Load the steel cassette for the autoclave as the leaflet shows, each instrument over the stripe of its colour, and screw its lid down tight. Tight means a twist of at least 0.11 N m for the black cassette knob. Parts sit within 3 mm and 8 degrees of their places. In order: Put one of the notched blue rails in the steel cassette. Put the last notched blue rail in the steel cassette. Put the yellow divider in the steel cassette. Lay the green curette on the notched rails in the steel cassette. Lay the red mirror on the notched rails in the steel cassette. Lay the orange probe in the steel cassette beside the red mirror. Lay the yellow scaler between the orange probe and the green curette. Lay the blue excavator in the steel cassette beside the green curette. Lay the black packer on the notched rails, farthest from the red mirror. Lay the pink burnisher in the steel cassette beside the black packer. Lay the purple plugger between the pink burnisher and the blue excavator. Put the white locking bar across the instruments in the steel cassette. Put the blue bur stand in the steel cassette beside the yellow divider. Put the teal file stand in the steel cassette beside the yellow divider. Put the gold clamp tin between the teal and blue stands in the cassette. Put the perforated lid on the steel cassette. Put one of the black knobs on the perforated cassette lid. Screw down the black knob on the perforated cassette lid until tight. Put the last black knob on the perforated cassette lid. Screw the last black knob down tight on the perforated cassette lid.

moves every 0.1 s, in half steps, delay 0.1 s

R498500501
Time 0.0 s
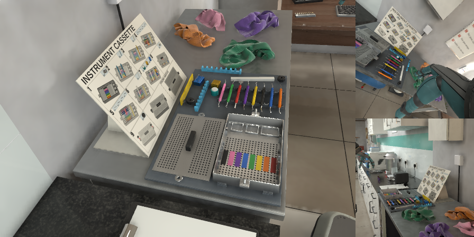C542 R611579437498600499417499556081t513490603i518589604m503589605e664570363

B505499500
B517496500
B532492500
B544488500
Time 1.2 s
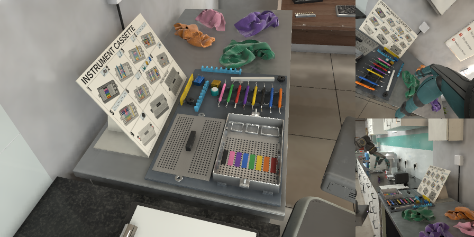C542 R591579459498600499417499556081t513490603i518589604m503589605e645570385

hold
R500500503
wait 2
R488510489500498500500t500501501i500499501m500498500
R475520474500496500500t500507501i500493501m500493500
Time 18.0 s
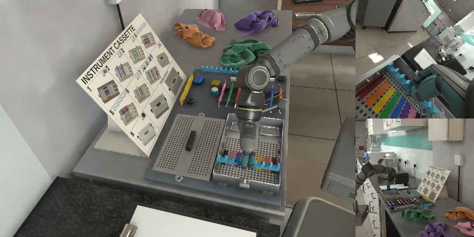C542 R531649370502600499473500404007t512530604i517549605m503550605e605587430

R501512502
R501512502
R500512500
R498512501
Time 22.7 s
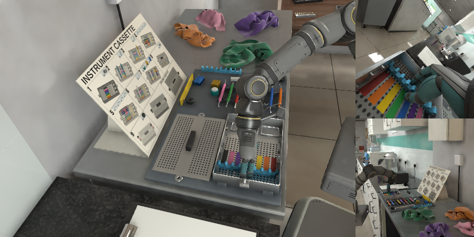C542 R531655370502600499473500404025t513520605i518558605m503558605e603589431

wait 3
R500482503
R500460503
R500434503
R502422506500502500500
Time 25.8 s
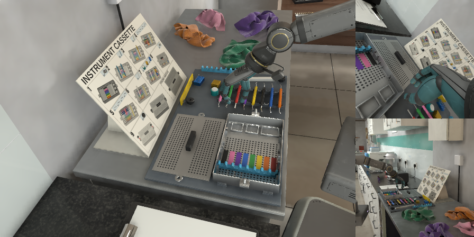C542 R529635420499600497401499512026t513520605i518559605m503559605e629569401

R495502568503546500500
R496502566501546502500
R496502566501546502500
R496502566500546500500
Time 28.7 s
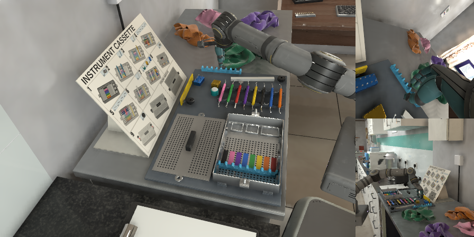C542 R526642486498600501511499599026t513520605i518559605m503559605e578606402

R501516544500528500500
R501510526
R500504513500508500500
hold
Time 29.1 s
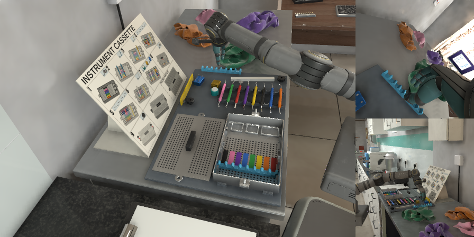C542 R525645494498600501527499596026t513520605i518559605m503559605e578612415

hold
hold
hold
R503506500t500503499
R504512502t500508499i500496500m500499500
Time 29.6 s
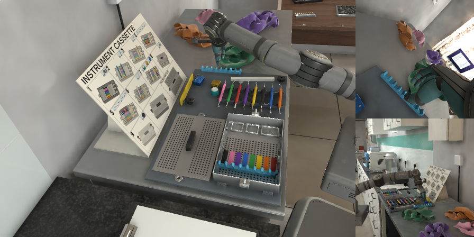C542 R525645494499600501528499596026t513520605i518559605m503559605e578613417

R504516502t500502500i500498500
R504516502t500504500i500497500
R503518500t501509497i500494498m500496499
R504518499t500498500i500500501m500498500
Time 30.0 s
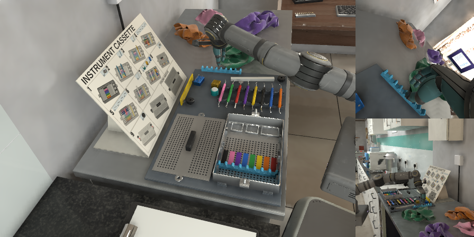C542 R526648494499600501528499596020t513524604i518556605m503558605e577613415

R503518500i500502501
R503516500i500503501m500501501
R501516502
R501516502
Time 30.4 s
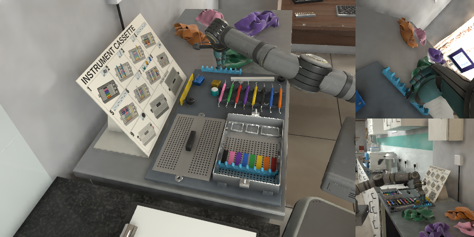C542 R526651494499600501528499596020t513523604i518556606m503556605e576614413

R501516502
R501516502
R501518502
R503518500
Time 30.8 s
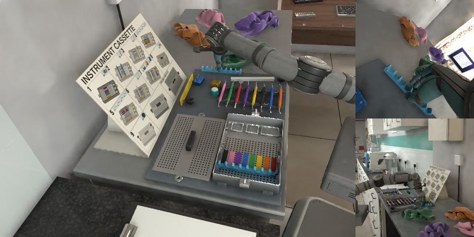C542 R526654494499600501528499596021t513522604i518556606m503556605e576615412

hold
hold
R500502500
hold
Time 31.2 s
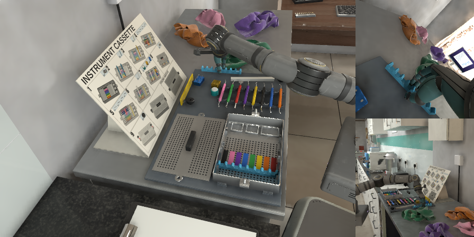C542 R527656494499600501528499596021t513522604i518556606m503556605e576616411

hold
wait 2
Rt500503500i500496500m500497500
Rt500505500i500494500m500495500
Ri500494500m500495500
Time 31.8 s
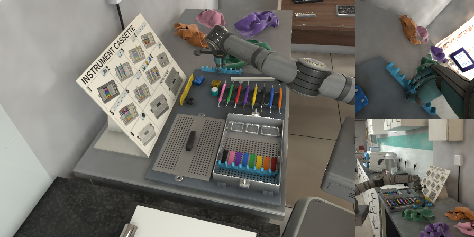C542 R526656494499600501528499596020t513523604i518555606m503556605e575616411

Rt500504500i500494500m500495500
Rt500504500i500493500m500495500
Ri500498499m500495500
Rt500499500m500494500
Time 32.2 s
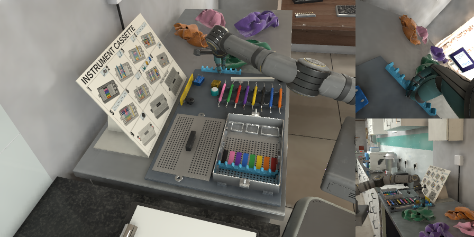C542 R526656494499600501528499596010t513527604i518549606m503550606e575616412

Rt500507498i499492498m500498499
Rt501514495i499488496m501497497
Rt502521492i499485494m501495496
Ri499486494
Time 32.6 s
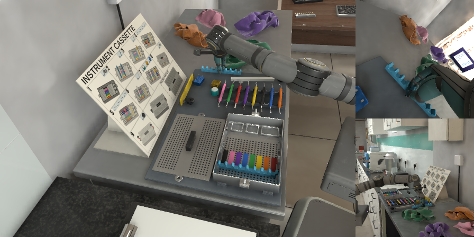C542 R526656494499600501528499596008t513527604i517547606m503548606e575616412

hold
hold
R503480500
R505460496
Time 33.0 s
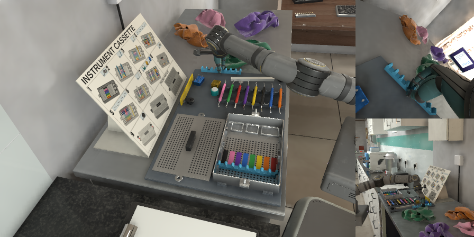C542 R526656494499600501528499596007t512528604i517547606m504548605e575616411

R510440484
R514428467
R518424450
R523426438
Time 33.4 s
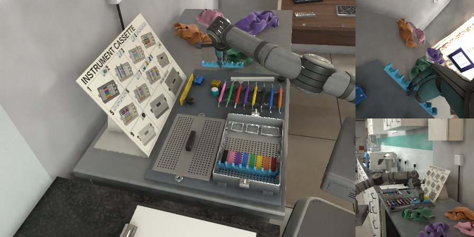C542 R528646490498600501528499596007t512528604i517547606m504548605e576612409

R520448425
R514472415500500500500
R509490406
R508496401
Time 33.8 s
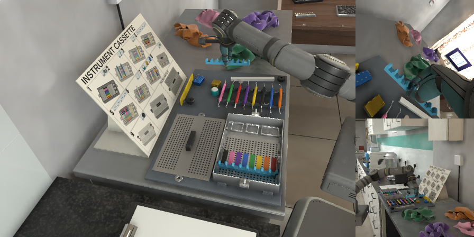C542 R531638477498600501528499596007t512528604i517547606m504548605e578605396

R509498400e525480415
R508498401
R508498401
R509496400
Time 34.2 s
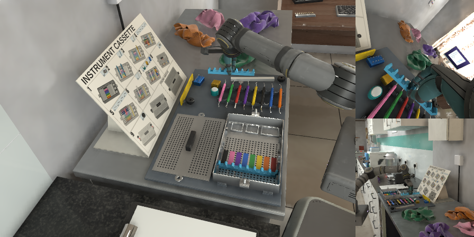C542 R532638460498600502528499596007t512528604i517547606m504548605e582602381

R508496399
R507496400
R507498400
R507498400499498498500
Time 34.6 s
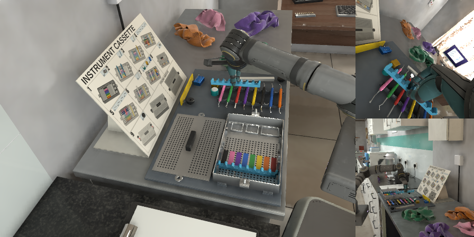C542 R533637443498600502528499596007t512528604i517547606m504548605e588601369

R508496401
R509494403
R508496401
R506496403
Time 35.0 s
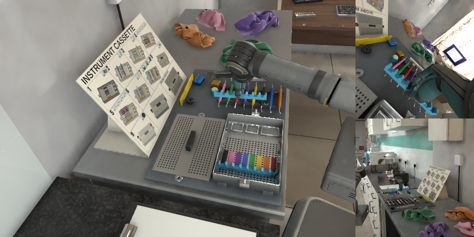C542 R534637426498600502527499596007t512528604i517547606m504548605e595601359

R505496401
R505494401
R506498403
R506504405
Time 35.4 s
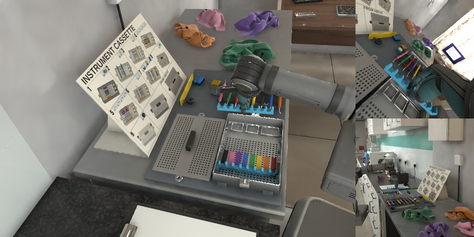C542 R535636408498600502527499596007t512528604i517547606m504548605e601602353

R507520410
R507534415
R507538431
R504532449
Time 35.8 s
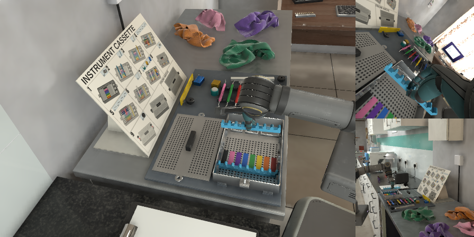C542 R536640393498600502527499596007t512528604i517547606m504548605e606605348

R502518472
R501508489
hold
hold
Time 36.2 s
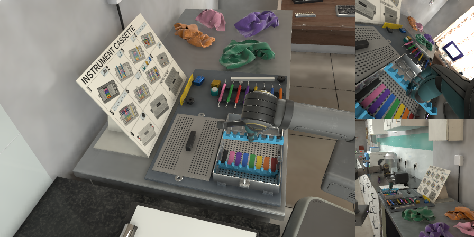C542 R537643387498600501527499596007t512528604i517547606m504548605e608607345

hold
R500500503
R500502503500500503500
R500506503501502504500
R500508503501502504500
R498508504501502504500
R498508504501502504500
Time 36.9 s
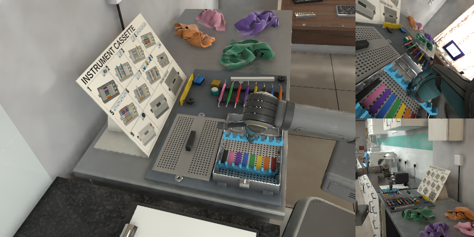C542 R537644388497600502528499596007t512528604i517547606m504548605e608607345

R500510503500502503500
R500510503
R498512501
R498512501
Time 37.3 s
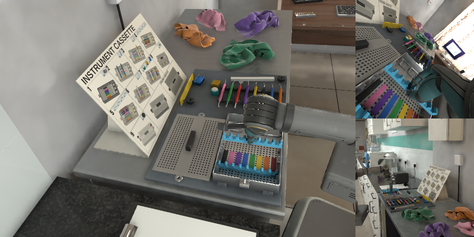C542 R536646388495600502529500596007t512528604i517547606m504548605e609608344

R498512501
R500510503
R500510503
R500510503
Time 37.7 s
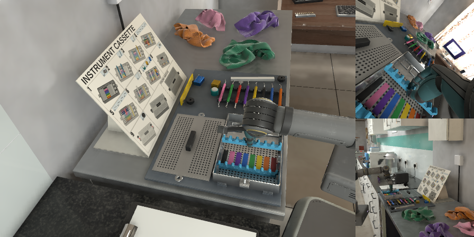C542 R536648388495600502529500596007t512528604i517547606m504548605e608609344

R500510503
R500510503
R500510503
R501512502
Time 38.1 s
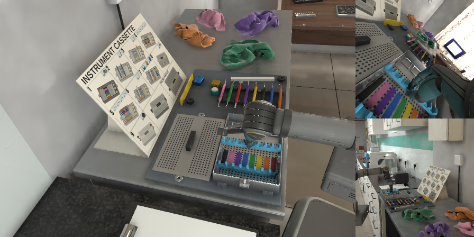C542 R536650388495600502529500596007t512528604i517547606m504548605e608609344

R501512502
R501512502
R501510502
R503512500
